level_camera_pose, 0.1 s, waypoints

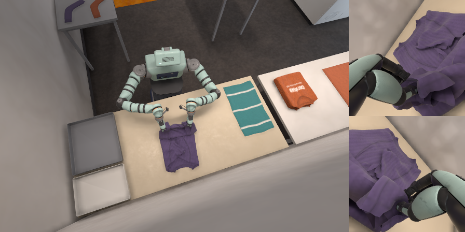R -56 1283 367, -1 100 3, 30 3 -95, 0, tips 15 37 103, 18 50 106, 2 48 106. L 149 1283 407, 0 100 3, -9 -3 100, 0, tips 16 -37 102, 19 -51 106, 4 -48 105. Base. Camera 1430, 2 94 34, 100 -3 0
R486821342499600503530503405000t500500500i500500500m500500500 L537821352500600503491497600000t500500500i500500500m500500500 B500500500

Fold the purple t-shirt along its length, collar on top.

R486820342499600503530503405000t503529483i498476487m502488493 L537820352500600503491497600000t502472483i497523488m500509494 B414500500
